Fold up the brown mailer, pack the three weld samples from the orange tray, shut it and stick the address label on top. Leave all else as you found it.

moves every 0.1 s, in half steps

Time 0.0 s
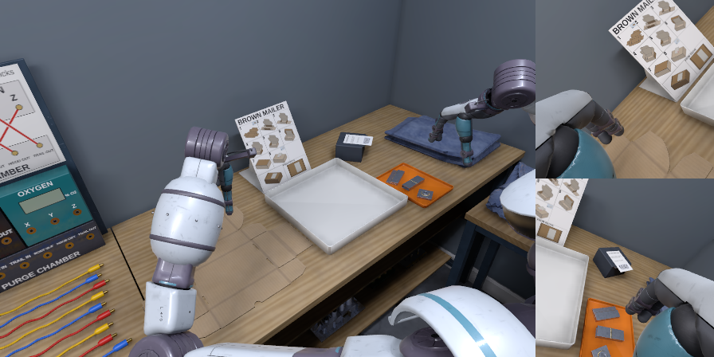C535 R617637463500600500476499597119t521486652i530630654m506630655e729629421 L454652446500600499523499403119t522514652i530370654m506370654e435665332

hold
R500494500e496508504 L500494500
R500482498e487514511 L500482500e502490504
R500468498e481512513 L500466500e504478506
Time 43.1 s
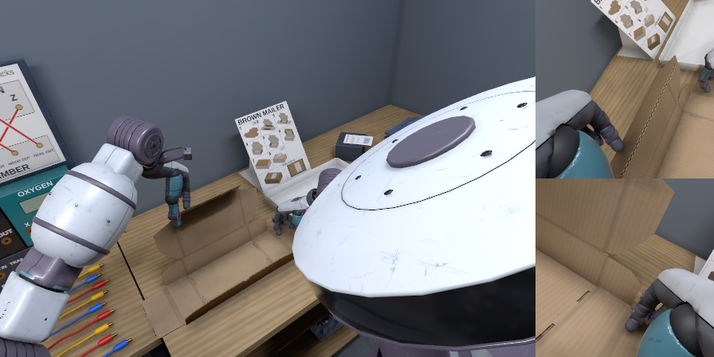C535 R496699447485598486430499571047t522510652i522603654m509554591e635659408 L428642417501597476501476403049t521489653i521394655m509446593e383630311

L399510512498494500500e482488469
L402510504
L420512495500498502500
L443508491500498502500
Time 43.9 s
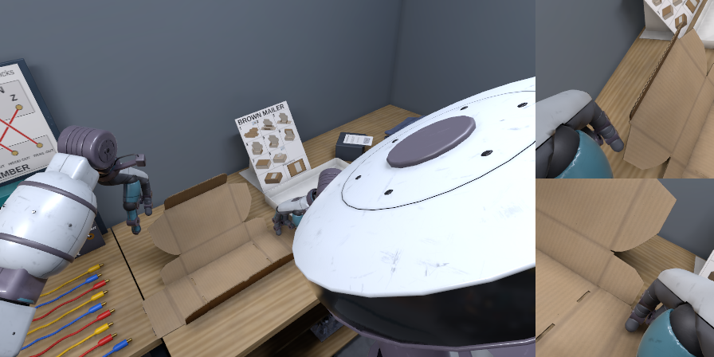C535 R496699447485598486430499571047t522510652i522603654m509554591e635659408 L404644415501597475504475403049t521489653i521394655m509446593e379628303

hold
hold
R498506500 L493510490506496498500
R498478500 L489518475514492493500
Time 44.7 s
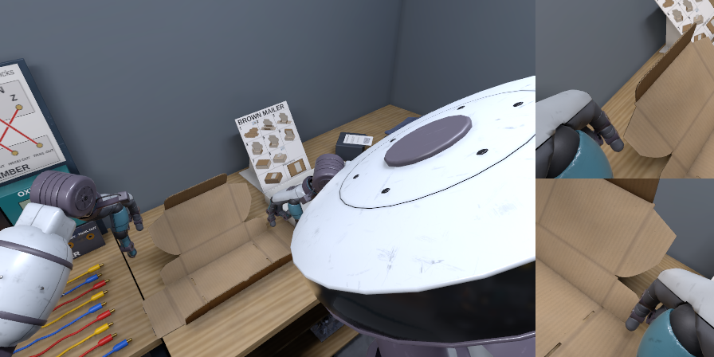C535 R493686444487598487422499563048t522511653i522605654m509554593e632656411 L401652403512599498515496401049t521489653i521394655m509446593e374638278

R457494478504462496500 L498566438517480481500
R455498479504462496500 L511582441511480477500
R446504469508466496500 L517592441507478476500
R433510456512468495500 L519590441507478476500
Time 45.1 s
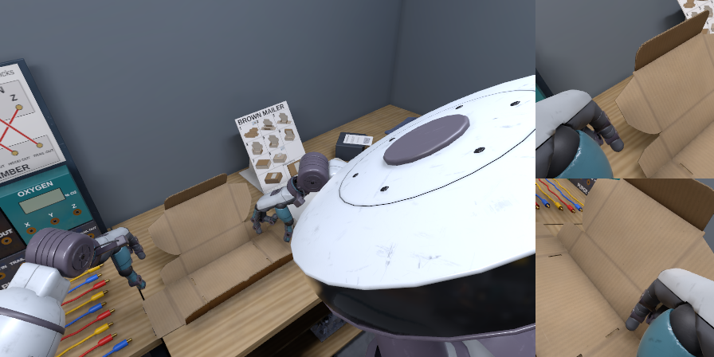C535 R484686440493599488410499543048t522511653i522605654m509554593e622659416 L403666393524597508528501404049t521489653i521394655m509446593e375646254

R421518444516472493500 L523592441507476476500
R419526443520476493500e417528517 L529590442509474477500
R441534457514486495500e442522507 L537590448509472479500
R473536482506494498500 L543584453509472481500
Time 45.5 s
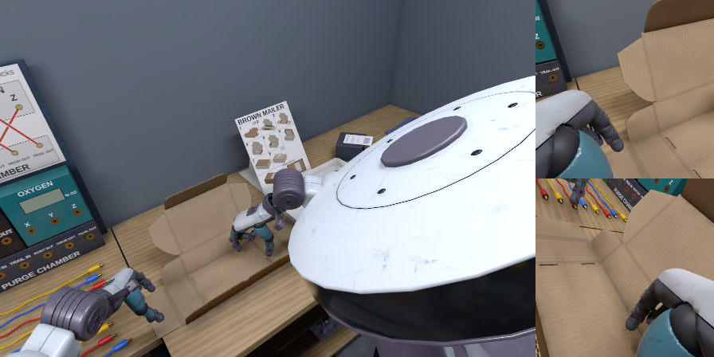C535 R469692429499600500404499527048t522511653i522605654m509554593e607664419 L411686380538590522548501412049t521489653i521394655m509446593e380650234

R496538496 L540566464507478486500
R504540500500500500500 L531546476505484490500e516510463
R502540500 L515524489
R500538500 L504510496
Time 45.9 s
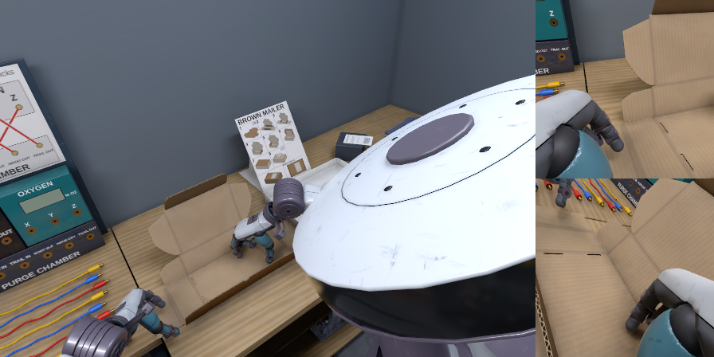C535 R469699429499600500404498526048t522511653i521604654m509554593e607667417 L417694376541587529557501418049t521489653i521394655m509446593e383652226

R500534500
R502540500t500500501
Ri500503501
R502542500t500500501
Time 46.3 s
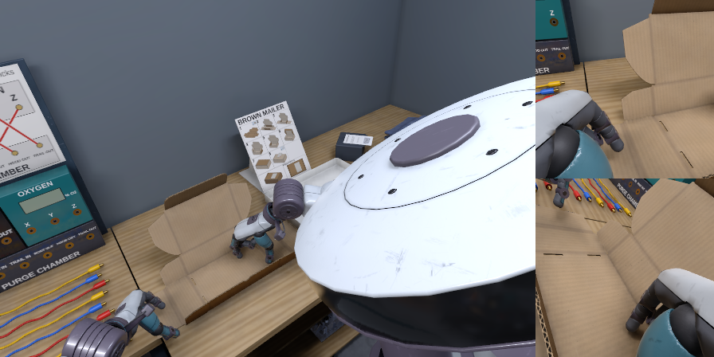C535 R468699429499600500404498527048t521511653i521603654m509554593e606667416 L417694375541587529557501418049t521489653i521394655m509446593e384652226

hold
Ri501504501
Ri501505501
Ri502505500
Ri502506500 L496502506
Rt501499501i502506500 L494502506
R502542500i502506500
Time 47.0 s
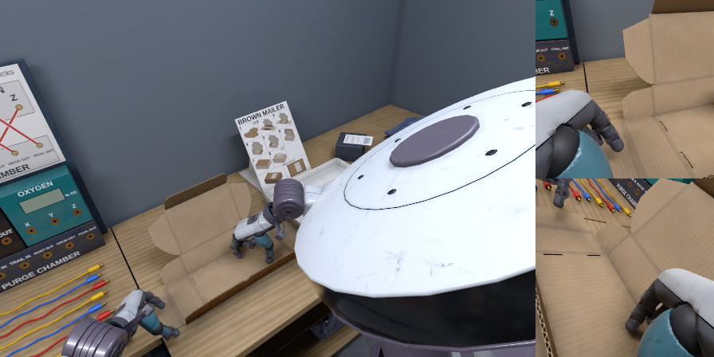C535 R469699429498600500404498527047t521511653i521603655m509554593e607667416 L417694375541587528556501417049t521489653i521394655m509446593e383653226

Ri502507500
Ri501507500
hold
Rt500498500i501507500 L508504508
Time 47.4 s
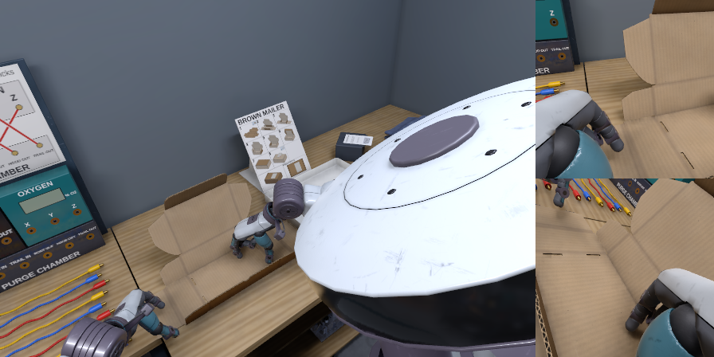C535 R469699429499600500404499527047t522511654i522604655m509554593e606667416 L416694376541587528557501417049t521489653i521394655m509446593e383652226

Ri501508500 L529508512
L543510524
Rt500497500 L546508539
Ri501508500 L531504550
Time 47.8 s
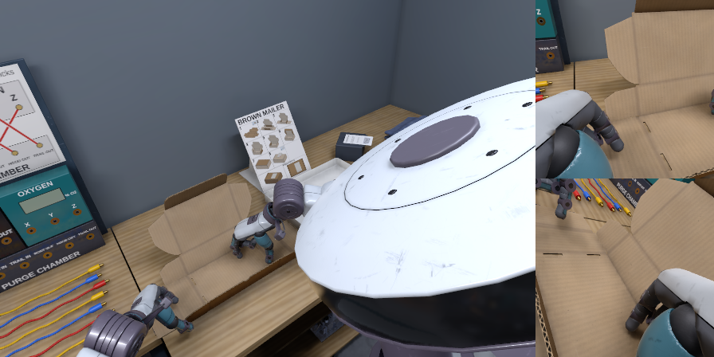C535 R469699429499600500404499527047t522512653i521604654m509554593e606667416 L425695381541587528556501417049t521489653i521394655m509446593e385659232

L507504552
Ri501509500 L487504551
L477502553
Rt500496500 L479504555e499512548
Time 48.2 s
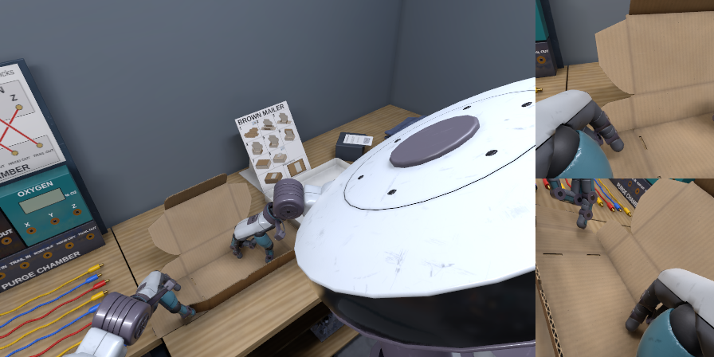C535 R469699429499600501404499527047t521511653i521604654m509554593e607667416 L424695390541587528556500417051t521491653i521394655m509446593e386665242

L489504559500498500500
Ri501510500 L507506556
L527510547
Rt500496500 L536514540
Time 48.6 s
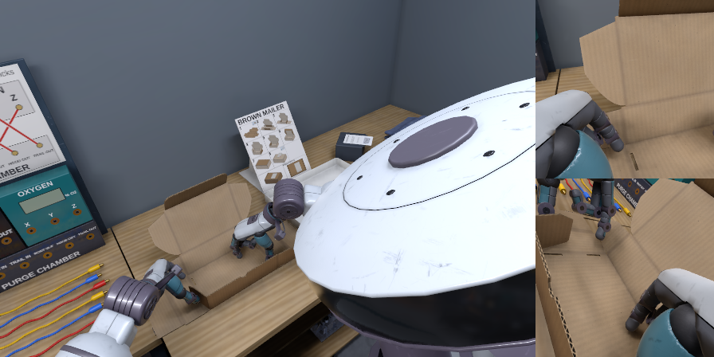C535 R469699429499600501404498527048t521511653i522604655m509554593e607667416 L426696401541587528557500418050t520490653i521394655m509446593e387669253

Ri501511500 L542516536
L517512517t502499501
Rt500495500 L473506486
L434500460e474458439
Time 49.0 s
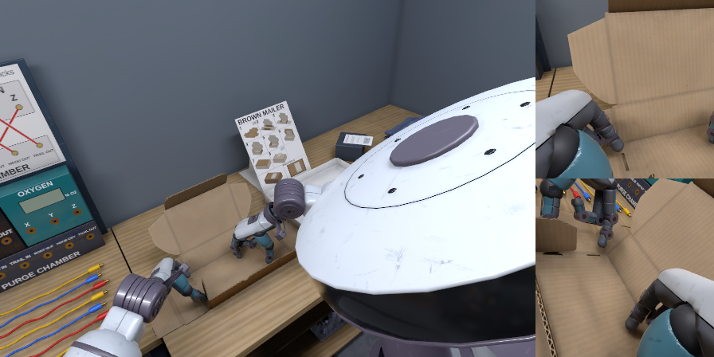C535 R469699429498600500404498527048t522511653i522606655m509554593e607668416 L428697402541587528557500418049t521489654i521394655m509446593e389672255

L419496451t501500500
L420494461500500498500t500500499
Ri500509499 L427498478
L432500508500504500500t499501500
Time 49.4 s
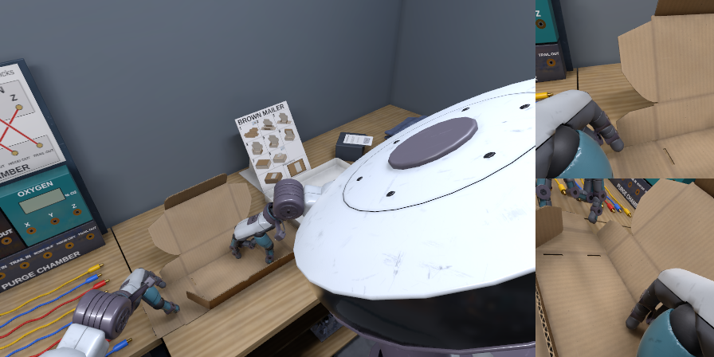C535 R469699429499600500404498527050t521511653i522609655m509554593e607668416 L411695393541587529557501418049t522489653i521394655m509446593e384663243

Ri500507499 L438504542500508500500
Ri500505500 L454506563498512498500
Ri500504500 L474508564498514500500
L499506552500514500500
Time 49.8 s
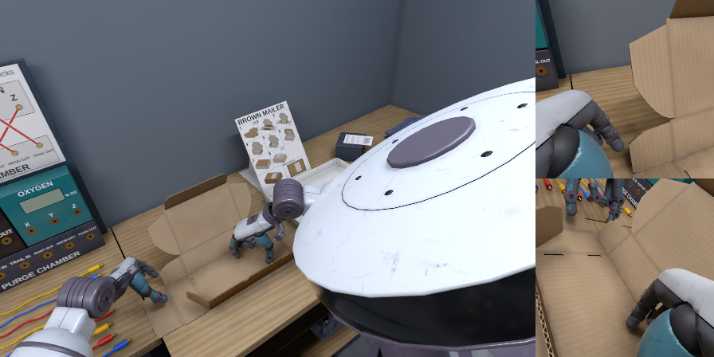C535 R468699429499600500404499526051t521510653i521608654m509554593e606668416 L403696402544587525550500413050t521490654i521394655m509446593e383662252

Ri500504500 L524508541500510500500e502506540
Rt501496501i500503500 L537504520500508500500e503504522
L538500492500506502500e502500494
Ri500502501 L534500472500504500500e498498472
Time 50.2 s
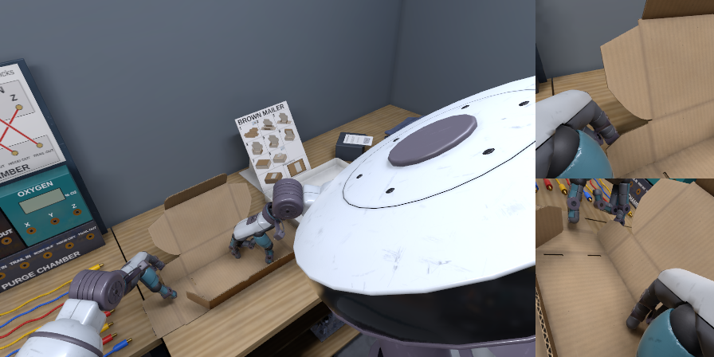C535 R468699429499600500404499526050t521510653i521608654m509554593e606667416 L410695405544587522544500410050t521490654i521394655m509446593e383663256

L534500464
Ri500501500 L542502470500496498500i500501500
L549504479500488500500i500502500
L554508497498484500500
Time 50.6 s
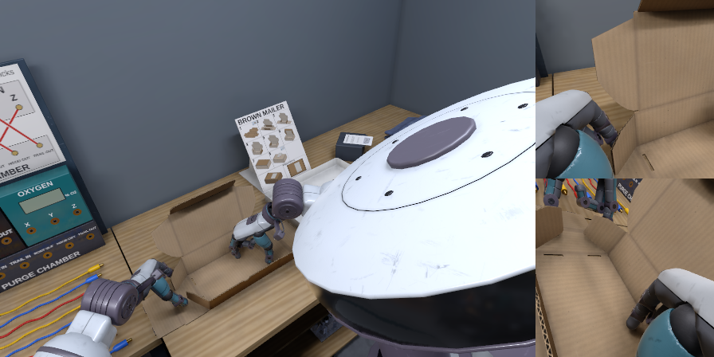C535 R468699429499600500404499526050t521510653i521608655m509554593e606667417 L418695399544586524547501412050t521490654i521393655m509446593e384664250

Ri501500500 L555510517498482500500i500503500
Rt502497500 L554514531498484500500
L550516537500490500500t501498500i501503500m500500499
Ri501499501 L544516536t501494499i501506500m500500496
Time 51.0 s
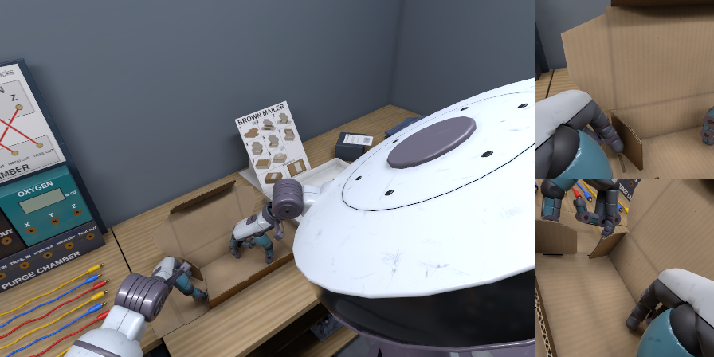C535 R468699429499600500404499526051t521510653i521608654m509554593e606668417 L430697404541587529557501418048t520489653i521397654m509446593e389672257

L540516532
Ri500498501 L529514524498500500500t501497500i501501500m500500496e512514529
Rt502498500 Lt500501500i500498500m500500496e503504516
L486502499t500503500i500496500m500500496
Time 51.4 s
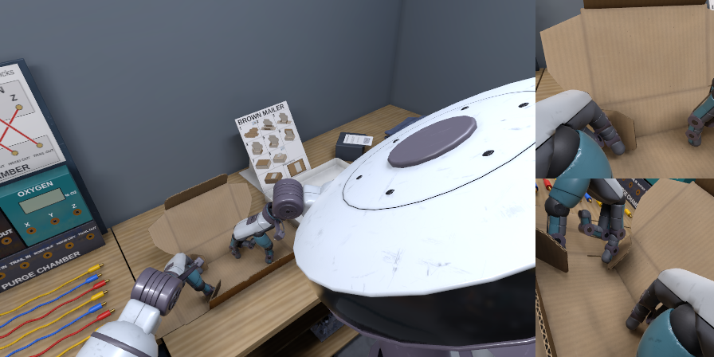C535 R468699429498600500404498526051t521509653i521607655m509554593e606668416 L435698407541587528557500418042t521484653i522400654m509446587e392676262

Ri500497500 L457500478m500500498
Ri501497500 L434494462t500503500i500497500m500500501
L423492454500500498500m500500502
Rt503499501i501496500 L429490458498508500500t500503500i500497500m500500507e469444440
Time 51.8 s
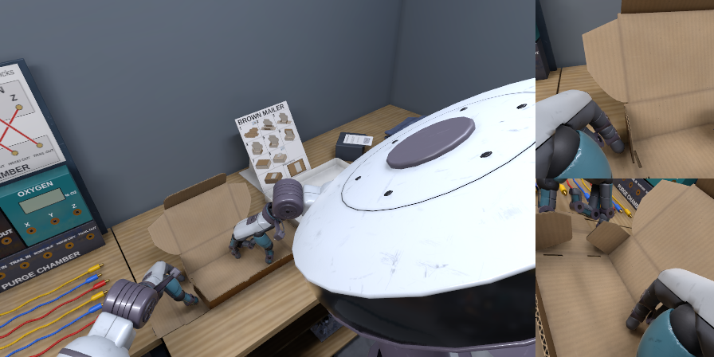C535 R468699429498600500404498526051t521509653i521607654m509554593e606668416 L422697398541587528556500417046t521487653i522397654m509446588e387670252

L446488473496522506500e468440466
Rt503500501 L459486484495532510500e469442486
L463486486493536510500
Ri501495501 L473488490494528506500
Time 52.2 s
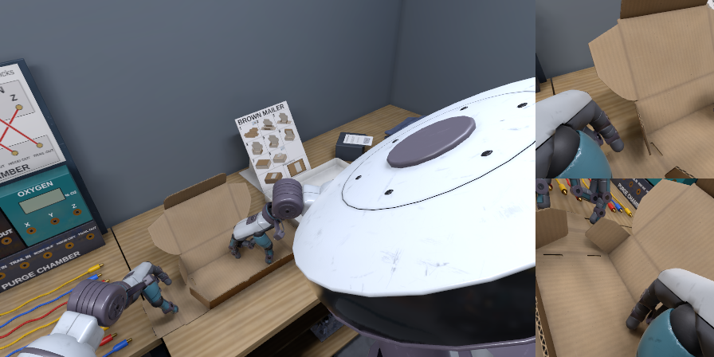C535 R468699429499600500403499526051t521509653i522607654m509554593e606667417 L414693392540590516537501407049t521489653i522395654m509446593e381658247

L486494497
Ri500494501 L496502502498504500500
Rt503501501
hold
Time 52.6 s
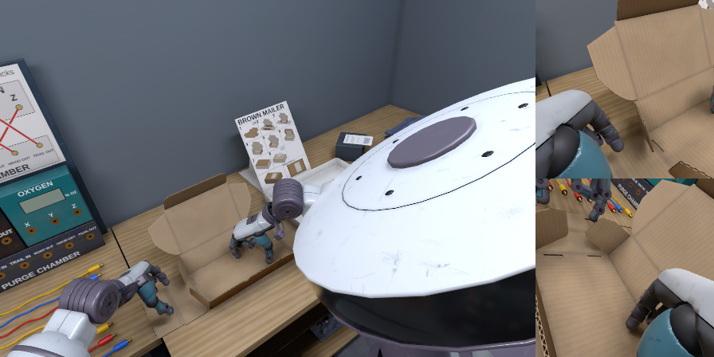C535 R468699429499600500403499526051t521509653i521607655m509554593e606667417 L413693392540591514533500406049t521489653i522395654m509446593e380656247

L496504504500504502500t501497497i500505494
Ri501493500 L494506502502512504500t501493491i501508489
L492508502506520506500t502489483i502510484
Rt504501500 L490510501507528510500t502491484i503509487
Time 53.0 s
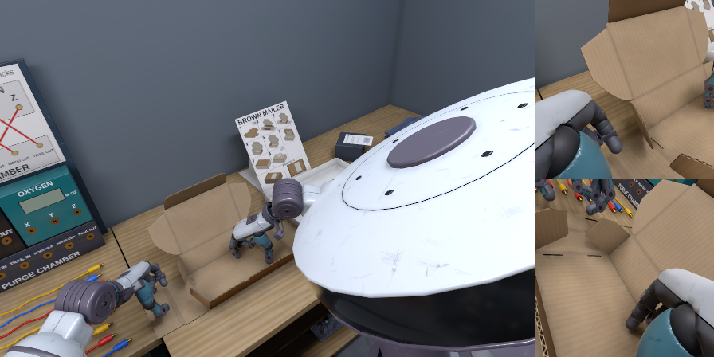C535 R468699429499600500403499526051t521509654i521607655m509554593e606667417 L412693391538592513523504403033t523479640i523406640m509446593e380655246

Rt504502500 L488510499509532512500t501492489i502508492
L486510499509534512500t501493496i501503497
Ri501492500 L488512499509534510500t500497499i500503499
L488512499509534510500
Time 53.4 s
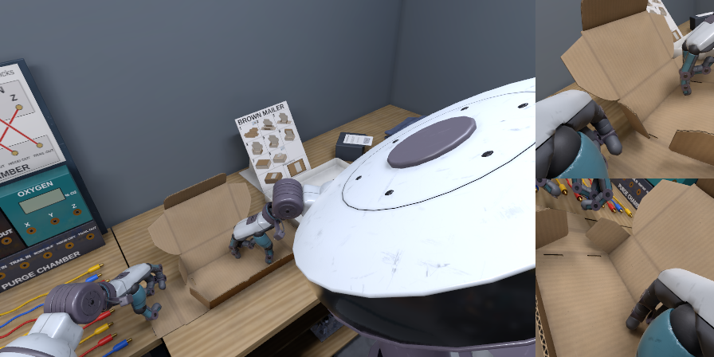C535 R468699429499600500403499526051t521509653i521607654m509554593e606667417 L410695390533594511501511401024t524472633i525411635m509446593e379654246

Rt504503500 L488512497507534512500
Ri501491500 L488512497507534512500
L490510499509534512500t500498499i500502499m500500499
Rt504504501 L488512499509534510500t500499500i500501500m500500499
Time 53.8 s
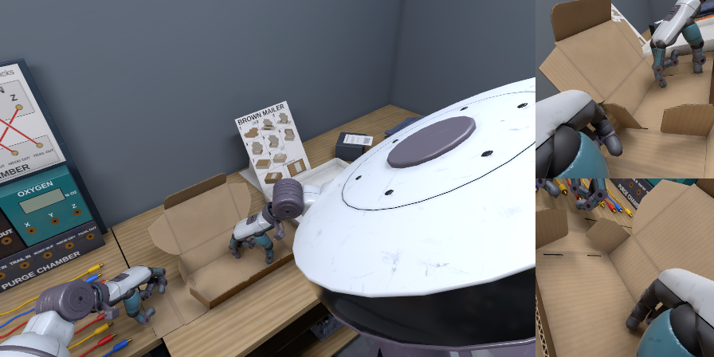C535 R468699429499600500403499526051t522509653i521607654m509554593e606667417 L407696389527596509476516404023t524472633i525413635m509446593e380654248

Ri501490501 L488512499507534512500i500501500
L488512499507534512500i500499500m500500501e499500516
Rt504505501 L488510499507534512500i500499500m500500501
Ri501490501 L488510497507534512500
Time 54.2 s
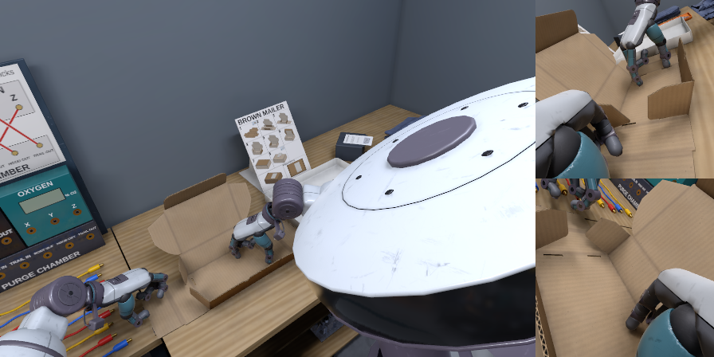C535 R468699429499600500403499526051t522509653i521607655m509554593e606667417 L405698387520598509448518416022t524471633i525413635m509446593e380655251

L488512497509534512500
Rt504505500i501489500 L488512497509534512500
L488514499507532510500
Rt504506500 L490518501504528508500
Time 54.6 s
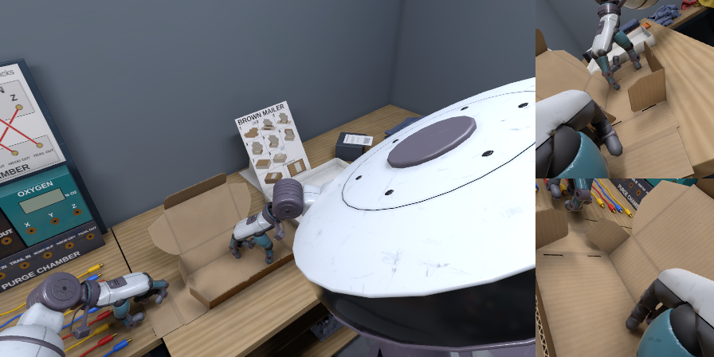C535 R468699429498600501403498526051t522509653i521607655m509554593e606667417 L402700386515598511429519432022t524471633i525413635m509446593e380657254

Ri501489500 L492528500502520506500
Ri501488500 L496534502
Rt504507501 L498532504
L498522504
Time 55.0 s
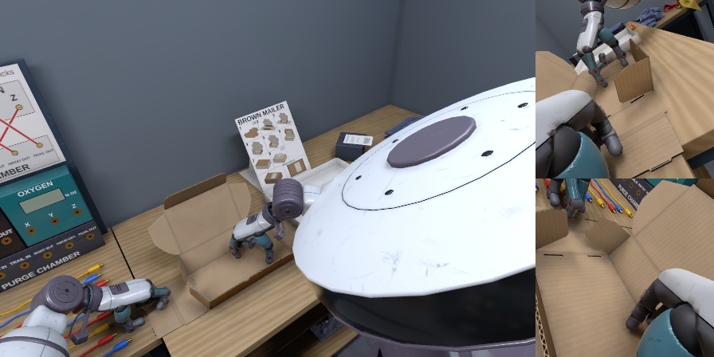C535 R468699429498600501403498526051t521509653i521607655m509554593e606667417 L402706386514598511424518437022t524471633i525413635m509446593e381659256

L498514504
Rt504508501
Ri501487500 L498512504500500500500
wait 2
R506544500 L500508504
R506546500 L502508506t501501502
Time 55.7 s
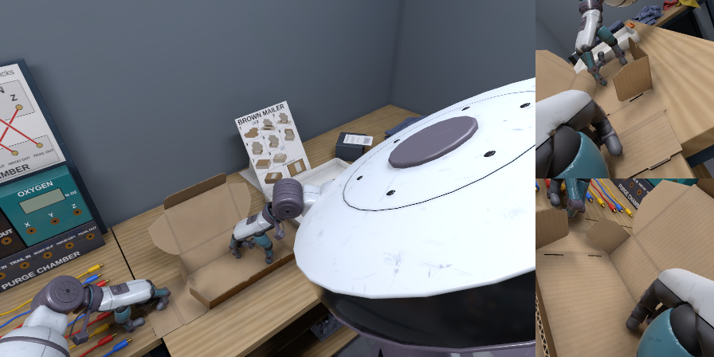C535 R468699429499600500403499526050t521510654i521606655m509554593e606667417 L401706385513599511424517437021t524471632i525413635m509446593e381659256

R506548500t505508500i502486499 L507508510t501501502
R506550500 L509508512
L511508513
R506550500 L511508513e498498504
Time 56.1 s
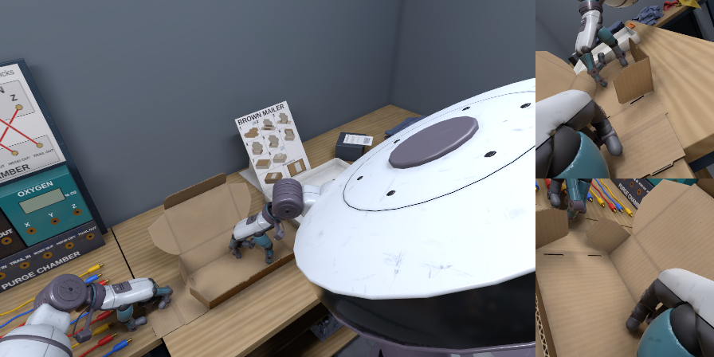C535 R468699429499600500403499526050t521509653i521605654m509554593e606667417 L403706387513599511424517437022t524471633i525413635m509446593e381659257

L511510511
L509510510
Rt504509500i501487501
L504510508
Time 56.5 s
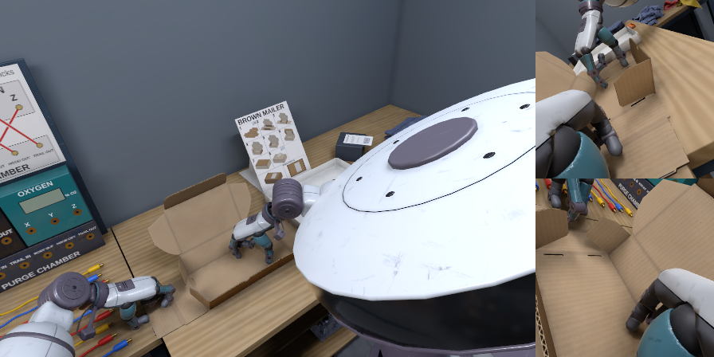C535 R468699429499600501403499526050t521509653i521605654m509554593e606667417 L404705387513599511424517437023t524472634i525413635m509446593e381659258

Rt505510500i502488501
hold
Lt501498500
Rt505510500 L504506508
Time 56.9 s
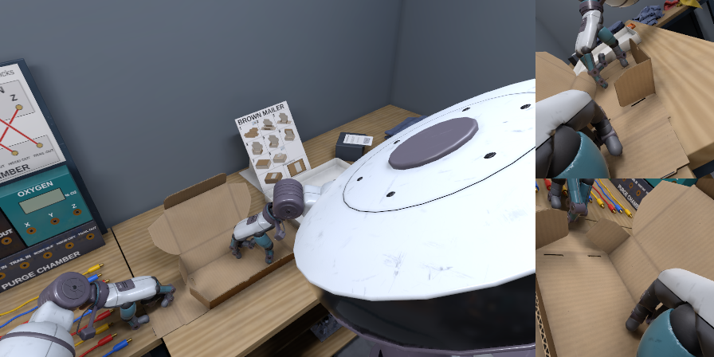C535 R468699429498600501403498526049t521509653i521605655m509554593e606668416 L404705387513599511424517437023t524473634i525413635m509446593e381659258

L507502510
L509496510t501496499
Rt505511501i502489500 L509494510
L509490512t501494497
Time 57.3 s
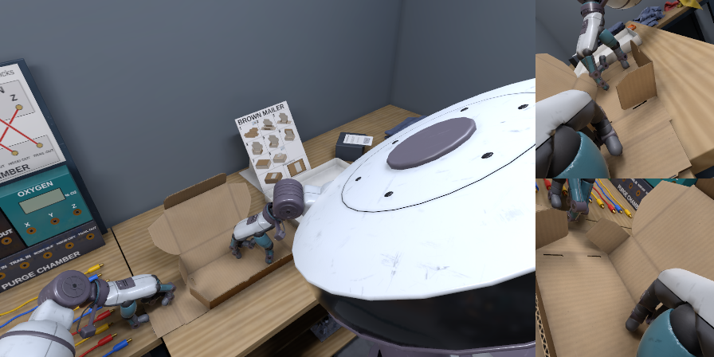C535 R468699429498600501403498526050t521509653i521605655m509554593e607668416 L405704388513598511424517437025t524475635i525413635m509446593e381659258

L511488511t501493497
Rt505512501 L511486511t501492496
Ri502490500 L513484513t501491496
L515482515t501490496
